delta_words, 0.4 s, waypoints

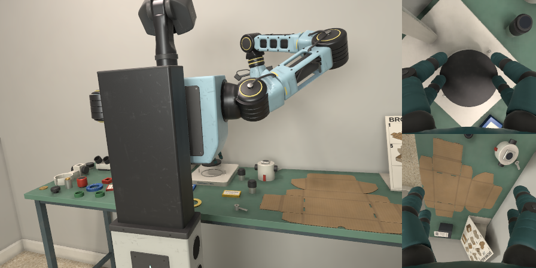R 234 113 1079, 17 98 -2, 13 0 99, 112, tips 19 -66 131, 19 66 131, -19 66 131, -19 -66 131. L 34 382 1290, 40 90 18, 42 -1 -91, 56, tips 19 36 131, 19 -36 131, -19 -43 131, -19 43 131. Base. Camera 1262, -1 20 98, 100 7 0

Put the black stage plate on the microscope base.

R left 1t500500500i500500500m500500500r500500500 L right 2 down 5 away 1 tipright 1 open 1t500500500i500500500m500547487r500454487 B500500500
